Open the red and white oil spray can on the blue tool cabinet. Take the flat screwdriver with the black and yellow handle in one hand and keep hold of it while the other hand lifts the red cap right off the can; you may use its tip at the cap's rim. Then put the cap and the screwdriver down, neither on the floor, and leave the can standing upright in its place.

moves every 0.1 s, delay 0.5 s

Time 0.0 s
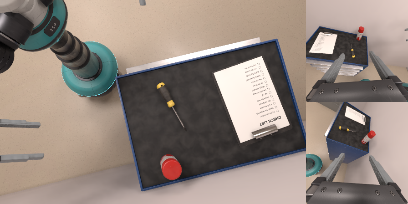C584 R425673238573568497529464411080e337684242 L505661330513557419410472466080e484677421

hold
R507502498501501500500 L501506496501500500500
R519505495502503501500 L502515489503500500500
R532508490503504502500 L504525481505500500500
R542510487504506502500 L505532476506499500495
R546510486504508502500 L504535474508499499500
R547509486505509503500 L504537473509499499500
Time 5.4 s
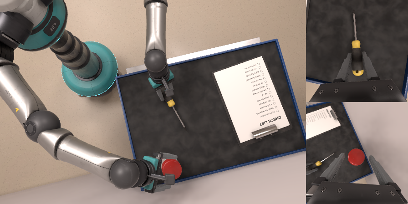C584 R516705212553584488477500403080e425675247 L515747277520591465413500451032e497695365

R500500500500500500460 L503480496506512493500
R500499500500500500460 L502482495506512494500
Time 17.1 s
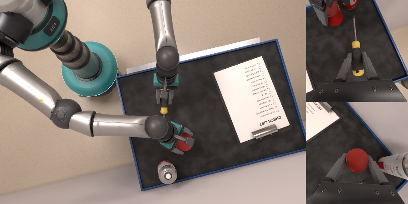C584 R532739232548584475454500411064e437689257 L512740270499588453400500502032e497694363

hold
R500501500
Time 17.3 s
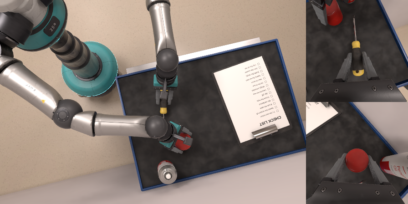C584 R532745232548584475454500411064e436692257 L511747271499588453400500502032e496698364

hold
hold
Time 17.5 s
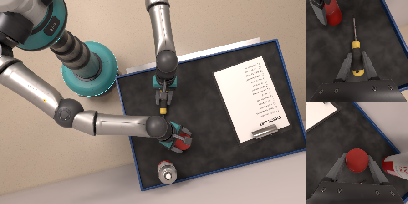C584 R532748232548584475454500411064e437694258 L511750270499588453400500502032e496700364

L500500500500500500500
hold
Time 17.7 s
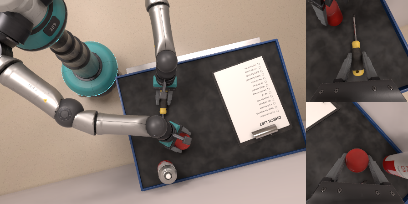C584 R532749232548584475453500412064e437694258 L511751271499588452400500503032e496701365

hold
hold
R500500500500500500516 L500500500500500500520
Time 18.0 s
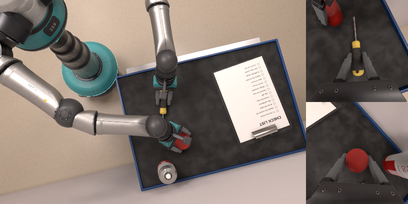C584 R532749232548584475453500412064e437695258 L511751271499588452400500503032e496701365

hold
hold
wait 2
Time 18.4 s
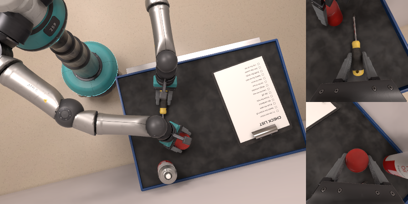C584 R532749232548584475453500412064e437695258 L511751271499588452400500503032e496701365

R497493501 L500494503501500500500
R492484503 L500486507
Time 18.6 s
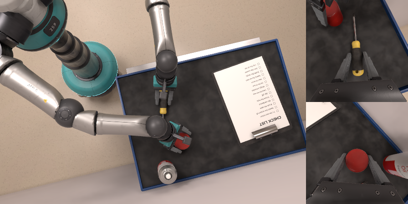C584 R532749232548584475453500412072e437695258 L511751271499588452400500503041e496701365

R489475504 L500475509
R489469505 L500469510
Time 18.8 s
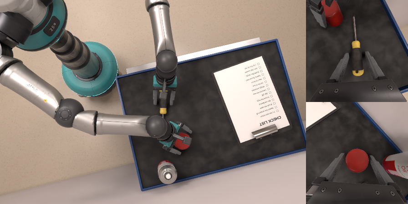C584 R532749232548584475453500412080e437695258 L511751271499588452400500503052e496701365

R492464505 L500463509
R493461504 L500461508
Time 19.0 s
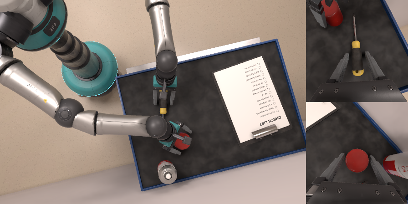C584 R532749233548584475453500412080e437695258 L511751271499588452400500503052e496701365

R495465503 L500465505
R497474501 L500473502
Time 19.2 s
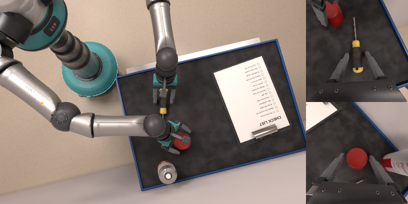C584 R530744233548584475453500412080e435693255 L511747272499588453400500503052e496700366

R499485500 L501485500
L501494500
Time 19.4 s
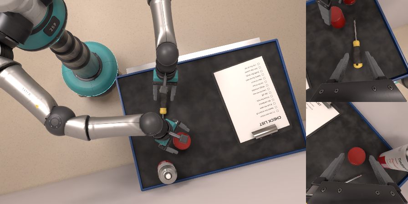C584 R528737234548584475453500412080e432690252 L511739274499588453400500502052e497697368

L500499500
hold
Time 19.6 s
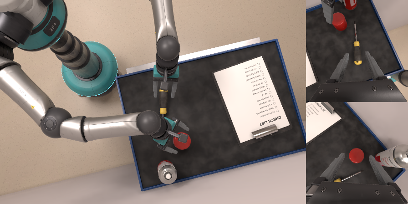C584 R526729235548584475453500412080e431686250 L512731276499588453400501502052e498693369

hold
hold
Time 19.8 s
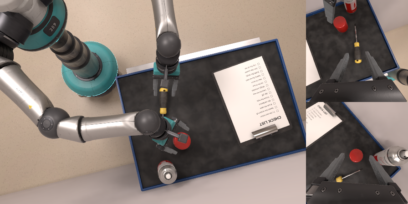C584 R526724235548584475453500412080e430683250 L512726276499588453400500503052e498690369

hold
hold
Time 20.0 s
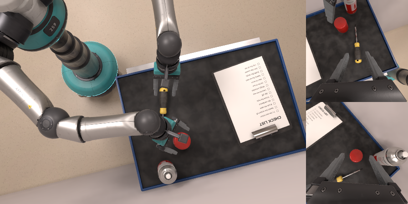C584 R526723235548584475453500412080e430682250 L512725276499588453400500503052e498689369

hold
hold
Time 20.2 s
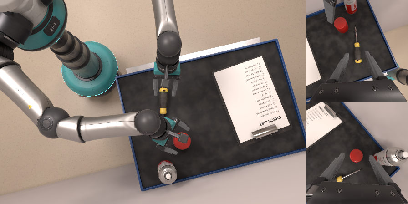C584 R526723235548584475453500412080e431682250 L512725276499588453400500503052e498689368

hold
hold
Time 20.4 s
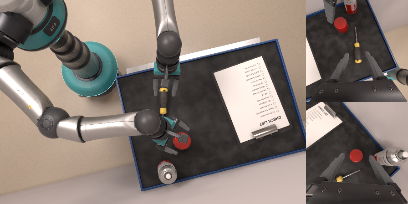C584 R526723235548584475453500412080e431682250 L512725276499588453400500503052e498689368

hold
hold
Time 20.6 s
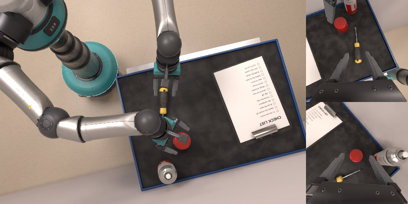C584 R526723235548584475453500412080e431683250 L512725276499588453400500503052e498689368

hold
hold
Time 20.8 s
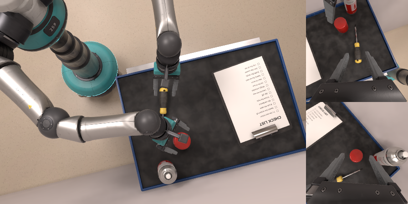C584 R526723235548584475453500412080e431683250 L512725276499588453400500503052e498689368

done
